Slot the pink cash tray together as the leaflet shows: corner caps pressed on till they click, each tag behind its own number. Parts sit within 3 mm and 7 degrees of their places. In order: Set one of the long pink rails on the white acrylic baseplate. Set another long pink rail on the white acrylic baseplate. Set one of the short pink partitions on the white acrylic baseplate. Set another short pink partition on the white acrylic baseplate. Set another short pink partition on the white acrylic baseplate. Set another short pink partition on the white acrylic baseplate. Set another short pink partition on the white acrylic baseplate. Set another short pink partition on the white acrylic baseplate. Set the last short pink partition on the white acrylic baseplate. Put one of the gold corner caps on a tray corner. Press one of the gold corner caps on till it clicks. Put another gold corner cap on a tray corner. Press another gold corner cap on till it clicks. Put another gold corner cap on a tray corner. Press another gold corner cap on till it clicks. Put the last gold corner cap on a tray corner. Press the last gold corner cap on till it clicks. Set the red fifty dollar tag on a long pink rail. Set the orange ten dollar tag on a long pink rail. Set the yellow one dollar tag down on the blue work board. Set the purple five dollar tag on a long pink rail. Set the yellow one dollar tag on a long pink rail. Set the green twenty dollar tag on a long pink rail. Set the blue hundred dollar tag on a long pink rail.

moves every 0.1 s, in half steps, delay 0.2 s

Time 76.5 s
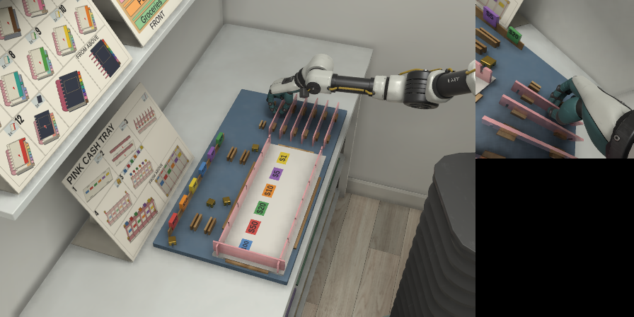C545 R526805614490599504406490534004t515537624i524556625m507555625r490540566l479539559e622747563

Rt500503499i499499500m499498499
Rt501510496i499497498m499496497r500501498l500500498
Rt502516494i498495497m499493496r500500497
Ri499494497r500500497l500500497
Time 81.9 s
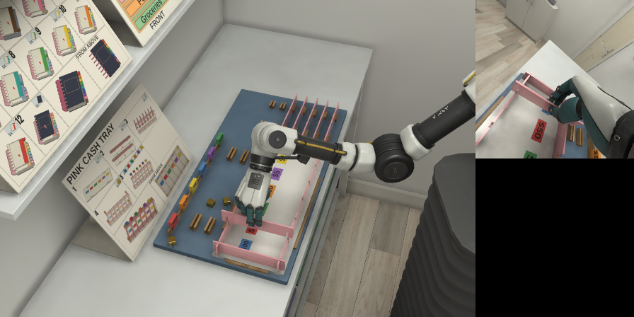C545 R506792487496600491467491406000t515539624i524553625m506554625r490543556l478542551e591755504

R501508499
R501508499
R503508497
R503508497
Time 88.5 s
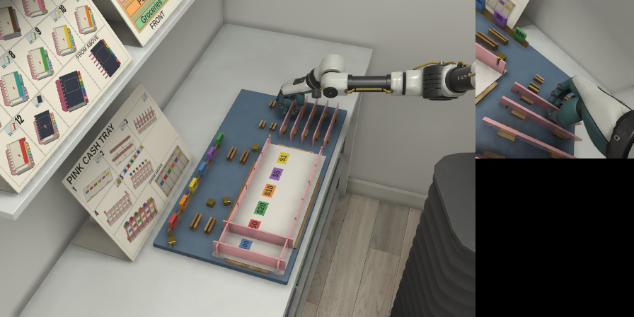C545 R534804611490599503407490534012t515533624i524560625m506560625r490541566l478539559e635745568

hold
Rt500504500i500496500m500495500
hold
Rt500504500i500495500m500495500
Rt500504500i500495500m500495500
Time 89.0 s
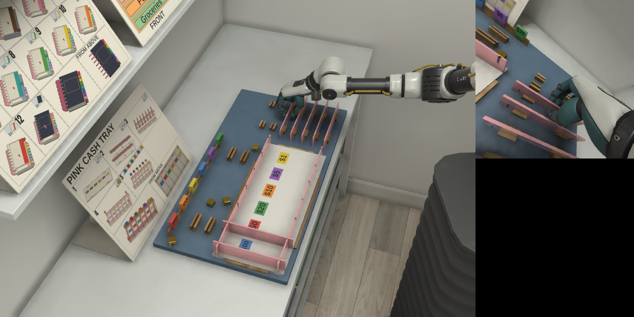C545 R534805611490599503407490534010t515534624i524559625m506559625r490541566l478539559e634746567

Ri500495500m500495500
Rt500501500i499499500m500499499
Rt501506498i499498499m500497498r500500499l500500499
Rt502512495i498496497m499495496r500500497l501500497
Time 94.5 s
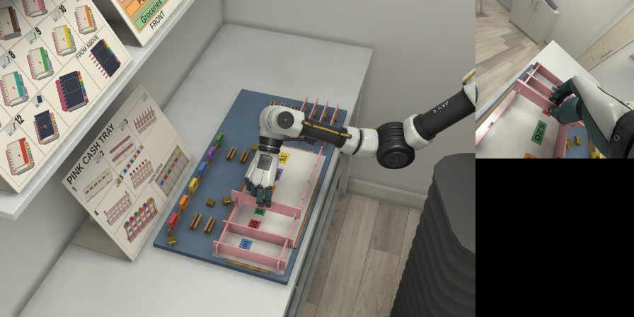C545 R512792503496599489470488405000t515539624i524553625m506553625r490543556l478542551e596757519

R503502497499498499500
R503504497
R501506499
R501506499
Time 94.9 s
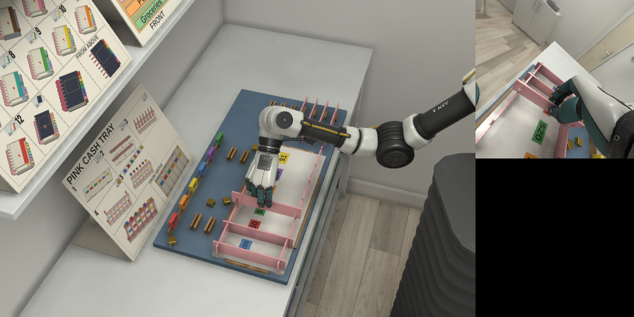C545 R513793503497599488471488405000t515539624i524553625m506553625r490543556l478542551e595757519

R501506499
R501508499
R503508497
R503508497
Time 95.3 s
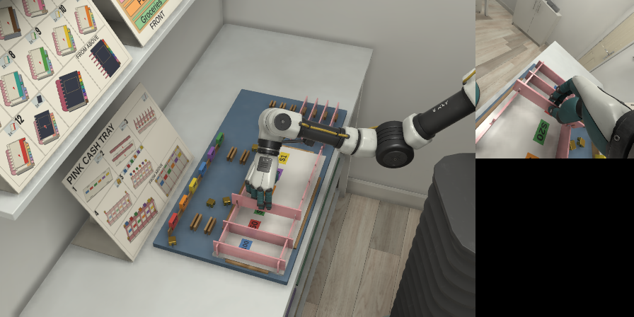C545 R513795503497599488471488405000t515539624i524553625m506553625r490543556l478542551e595757519

R503508497
R501508499
R501506499
R500506497
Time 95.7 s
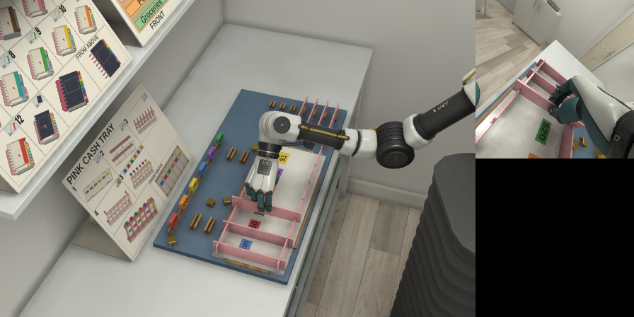C545 R513798503497599488471488405000t515539624i524553625m506553625r490543556l478542551e595757519

R502508496
R503508497
R503508500
R501508499
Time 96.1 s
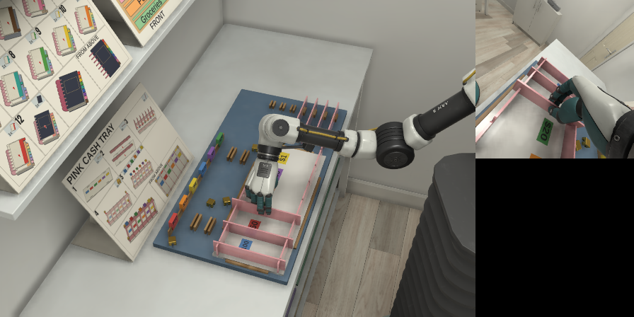C545 R513800503497599488471488405000t515539624i524553625m506553625r490543556l478542551e595757518

R501506499
R501506499
R501506499
R503504497
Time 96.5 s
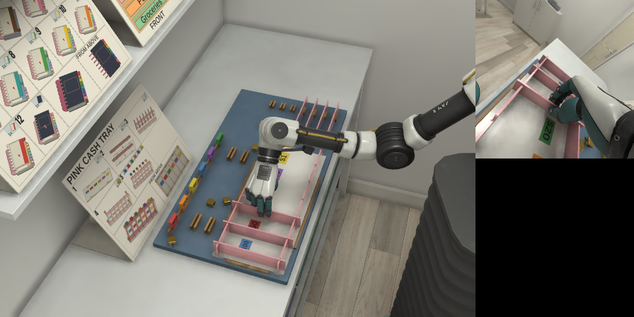C545 R513802503497599488472488405000t515539624i524553625m506553625r490543556l478542551e595757518

Rt499513496
hold
hold
Rt500507498i499497499m500496499
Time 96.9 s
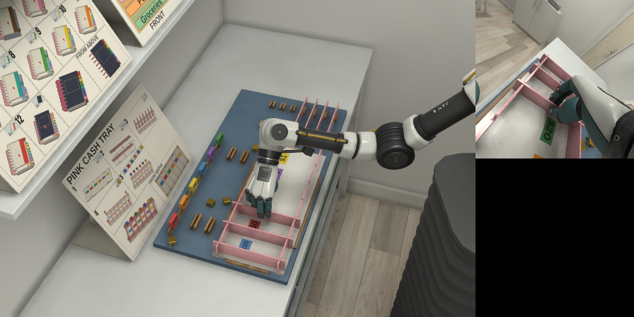C545 R513803503497599488471488405000t515539624i524553625m506552625r490543556l478542551e595757518

Rt500501500i500499500m500499500
Rt500498500i500502500m500502500
Rt500496500i500504500m500504500
Rt500496499i500505499m500505499
Ri500505500m500504500
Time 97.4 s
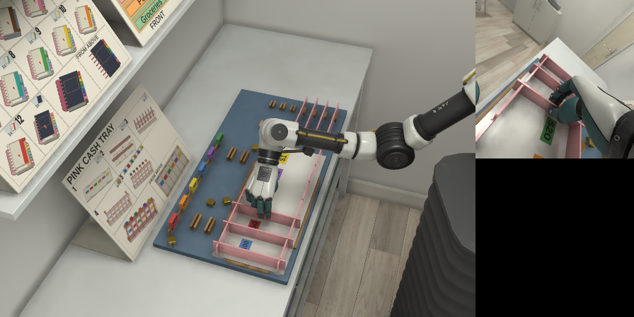C545 R513804503497599488471488405003t515537624i524555625m506554625r490543556l478542551e595757518

Rt500499500m500504500r500498504l500500503
Rr500499504l501498505
R501486499t500500501r500499507l501497504
R501466499r500499505l500498504
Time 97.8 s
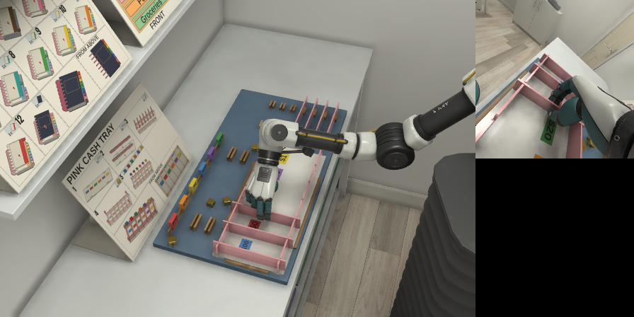C545 R513804503497599488471488405011t515534624i524560625m506560625r490541559l478542553e595757518

R504448504501504501500t500499500r500499504l500499503
R515442516501514501500r500500502
R525452526500526500500l501500502
R530474535499534499500r500500501
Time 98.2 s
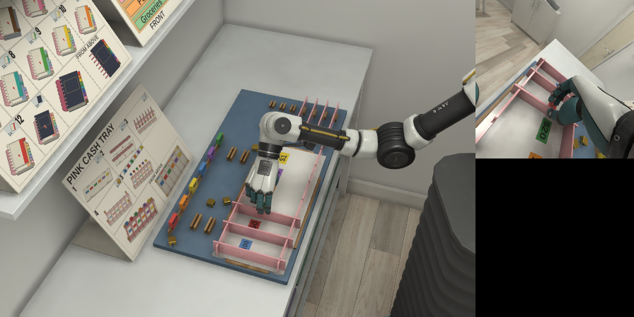C545 R513796504496599489469488406012t515533624i524560625m506561625r490540565l478539558e596757519

R530492538499536499500
R532498539500538500500
R532498539500538500500
R532498539500536500500
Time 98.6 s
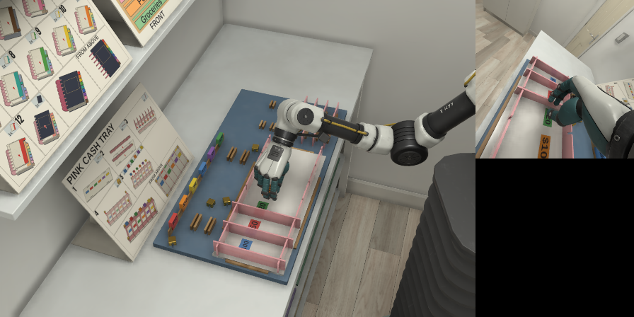C545 R519792512494599490447488416013t515533624i524560625m506561625r490540566l479539560e607762526

R532496539501536499500
R530496538501536499500
R530498538500536500500
R530498538500538500500
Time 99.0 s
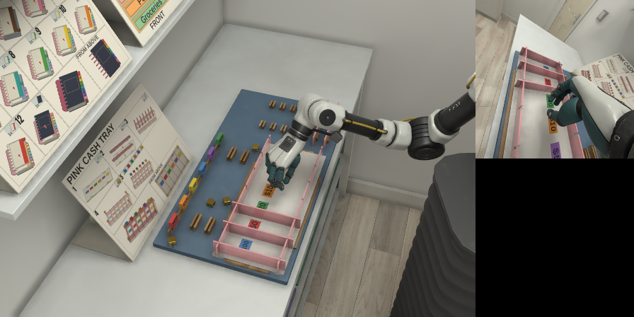C545 R525792520492599491428488431013t515533624i524560625m506561625r490540566l479539560e620766534

R530498538501538499500
R530498538503536500500
R532498539501536501500
R530498538500536500500
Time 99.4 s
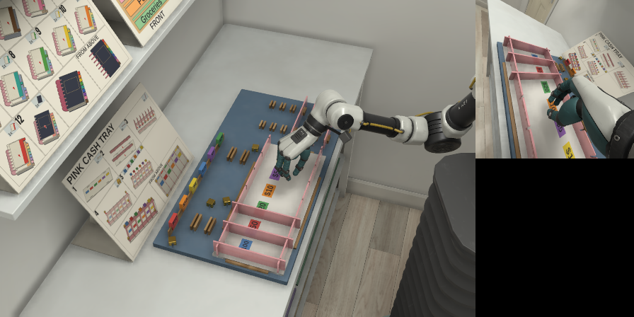C545 R531792529491599494412489454013t515533624i524560625m506561625r490540566l479539560e633766540

R530498538501538499500
R530498538501538499500
R530498538501536499500
R527498537500536500500
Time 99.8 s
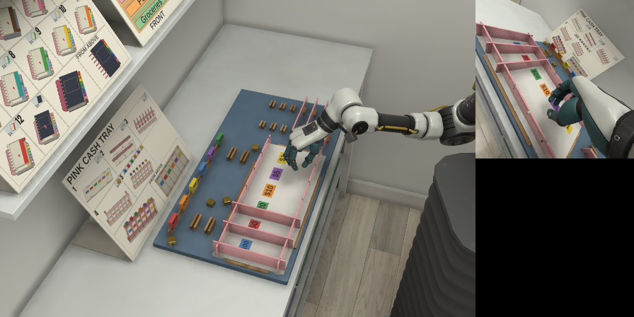C545 R538792538489599498402489483013t515533624i524560625m506561625r490540566l479539560e643764545

R527498537500536500500
R527498535503536500500
R523500530503530500500
R516504520500522500500
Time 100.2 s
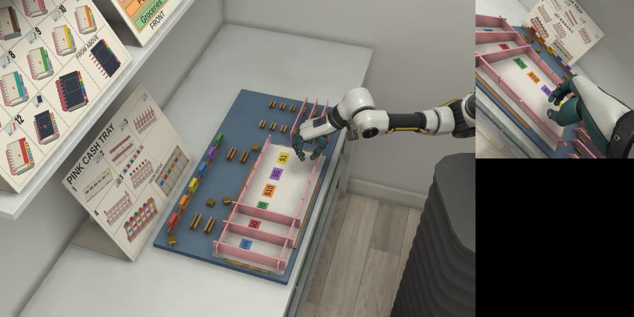C545 R545792547489599500401489510013t515533624i524560625m506561625r490540566l479539560e652761550

R510506513500514500500
R504504504501506499500
R500500500
hold
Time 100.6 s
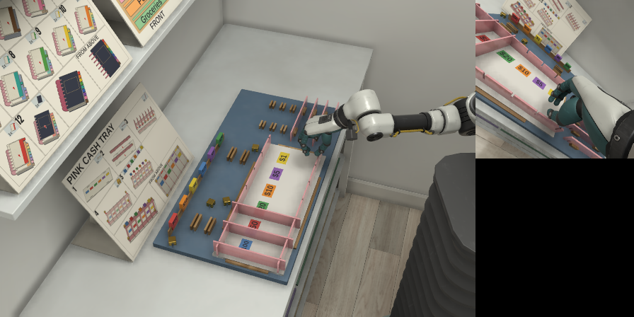C545 R548793552489599502404489524013t515533624i524560625m506561625r490540566l479539560e656760551

hold
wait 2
R497500497
hold
hold
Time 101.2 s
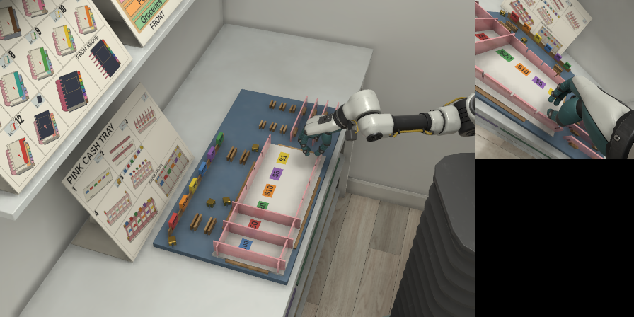C545 R548793552490599503404489524013t515533624i524560625m506561625r490540566l479539560e656760550

hold
hold
B498497503
B496493506
B494490509
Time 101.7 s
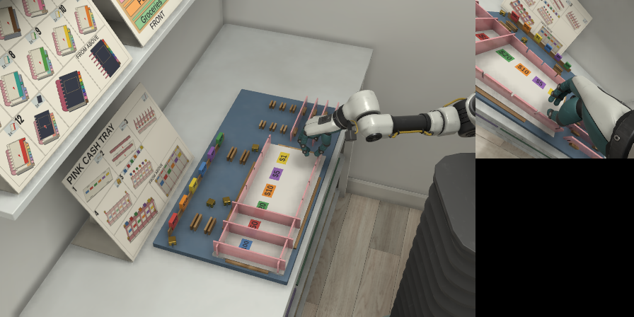C545 R548793552490599503404489524013t515533624i524560625m506561625r490540566l479539560e655761550

B492487512
B490483515
B488480518
B486477521
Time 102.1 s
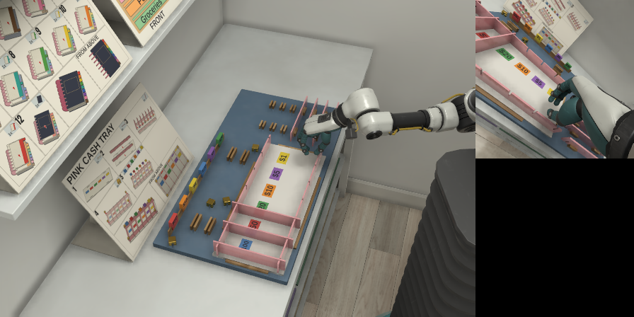C545 R548794553490599502403489522013t515533624i524560625m506561625r490540566l479539560e656760555

B484474524
B483471526
B482470527
B481468529
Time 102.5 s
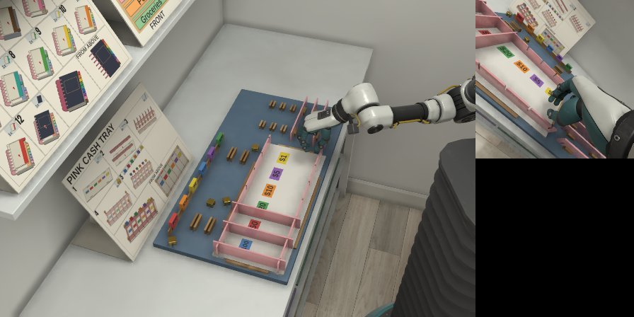C545 R548793557489599502402489514013t515533624i524560625m506561625r490540566l479539560e656761565

B480466531
B479464532
B479463533
B478462534
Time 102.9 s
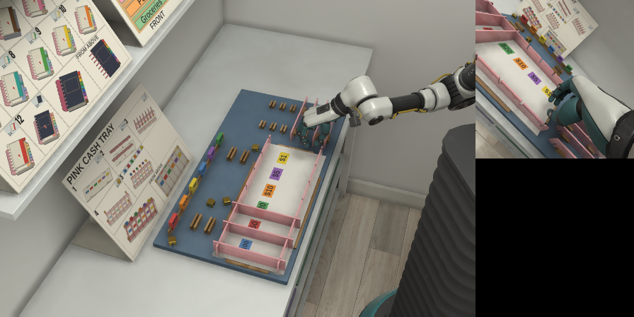C545 R548793562489599501401489506013t515533624i524560625m506561625r490540566l479539560e654761579

B478462534
B478462535
B478462534
B478463533
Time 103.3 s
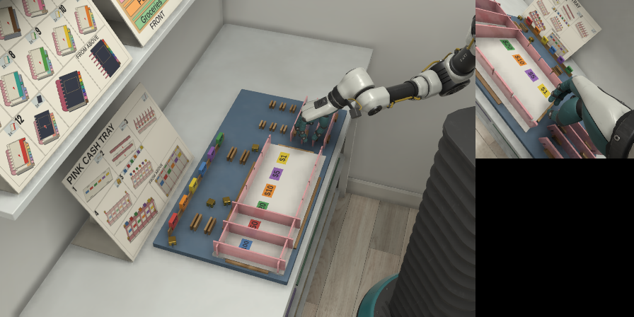C545 R547793569489599500401489495013t515533624i524560625m506561625r490540566l479539560e651761596

B479464532
B480465531
B481468530
B482469528
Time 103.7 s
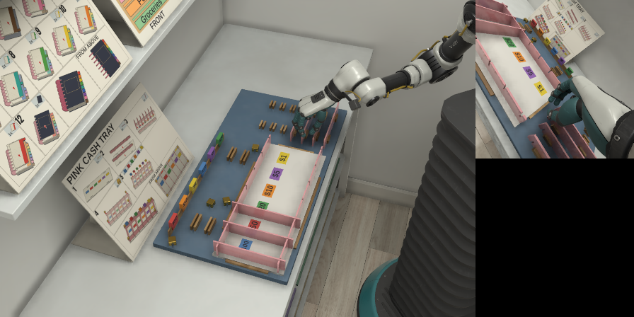C545 R546793575489599498402489485013t515533624i524560625m506561625r490540566l479539560e646761613

B483471526
B484474524
B486477521
B488480518
